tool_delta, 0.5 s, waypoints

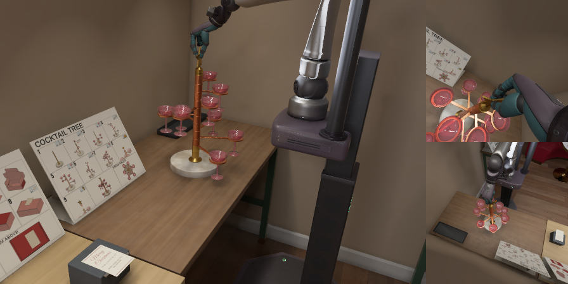R -38 281 1470, 0 100 -1, -88 0 48, 0, tips 15 39 124, 24 50 125, 9 53 125, -10 43 56, -22 42 51. Base. Camera 775, 2 41 91, 100 -6 0

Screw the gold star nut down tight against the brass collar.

R499499499500500525500t506532484i497486493m496484491r500499500l501500500 B500500500
